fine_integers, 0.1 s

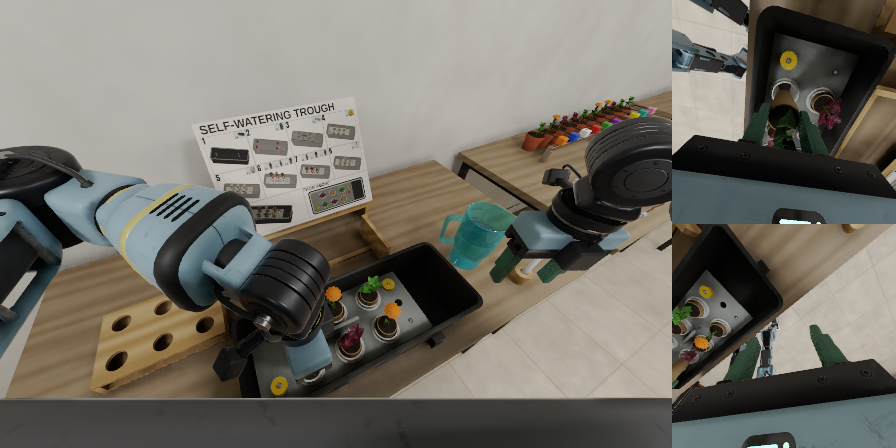R 350 -303 1073, 1 0 -100, 0 -100 0, 69. L 259 49 988, 0 0 -100, 91 42 0, 39. Base. Head 0 46. Camera 132 0 1414, 70 0 -72, 0 -100 0
34964,-30329,107261,-31401,37,-84,6921,25884,4899,98753,16985,26419,9,3947,0,0,0,-8,7986

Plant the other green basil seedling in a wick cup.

34963,-30325,107263,-31402,35,-84,6920,25936,4902,98264,16984,26419,9,3363,7,-5,0,-8,7993
